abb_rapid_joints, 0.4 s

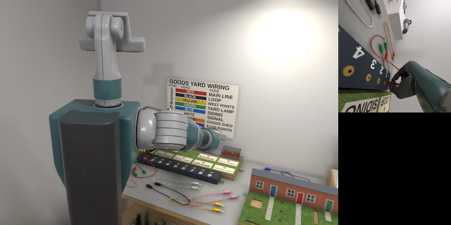R joints 61 31 -70 58 127 -67 -143, 630 -40 64, 46 54 -70, -71 70 8, 1, tips 16 36 124, 16 58 126, 7 45 63, -10 43 56, -22 42 51. Torso joints 728. Camera -616 -199 675, 95 4 -30, 5 -100 2
MoveAbsJ [60.9,31.0,-70.2,58.0,127.4,-67.1,-143.3], vmax, fine, tool0;
g_MoveTo 0.6;
Set_thumb [15.9,36.0,124.1];
Set_index [16.5,58.1,125.8];
Set_middle [6.7,45.0,62.9];
Set_ring [-10.0,43.1,55.9];
Set_little [-21.9,41.7,50.8];
Set_torso [727.7];

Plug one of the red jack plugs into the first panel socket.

MoveAbsJ [60.6,31.1,-70.0,57.9,127.3,-67.2,-143.6], vmax, fine, tool0;
g_MoveTo 0.0;
Set_thumb [16.9,45.7,121.2];
Set_index [17.9,47.6,122.5];
Set_middle [6.7,45.1,63.0];
Set_ring [-10.2,43.3,55.8];
Set_little [-21.5,41.7,50.8];
